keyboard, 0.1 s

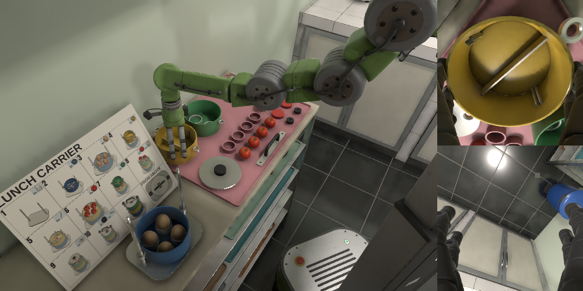R 755 658 1099, 0 100 0, -100 0 6, 126, tips 18 -74 147, 18 74 147, -18 74 147, -18 -74 147. L -144 800 801, 0 100 0, -19 0 98, 126, tips 18 77 145, 18 -79 144, -18 -78 144, -18 78 145. Base. Camera 859, 0 72 69, 100 0 0

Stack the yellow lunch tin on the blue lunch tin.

L> x9 thumb 0 -5 1 index 0 5 0 middle 0 6 0 ring 0 -7 0
